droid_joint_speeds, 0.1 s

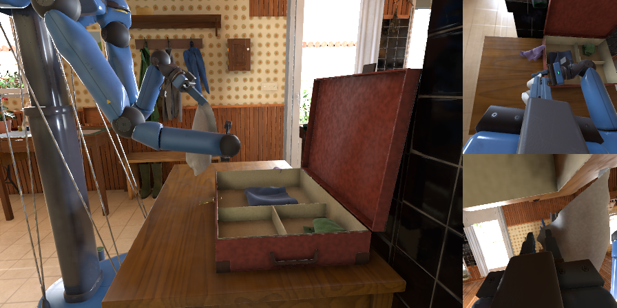R joints -1 19 62 71 -93 80, 517 2 143, -11 94 -31, -99 -11 0, 24. L joints -39 4 140 -21 -102 17, 451 10 347, 70 -13 -70, -18 -98 0, 2. Torso joints 705. Base. Camera 505 -1019 388, 5 97 -24, 100 -6 -2

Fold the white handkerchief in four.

[0.00, 0.00, 0.00, 0.00, 0.00, 0.00, 1.00, 0.00, 0.00, 0.00, 0.00, 0.00, 0.00, 1.00, 0.000, 0.000, 0.000, 0.00]
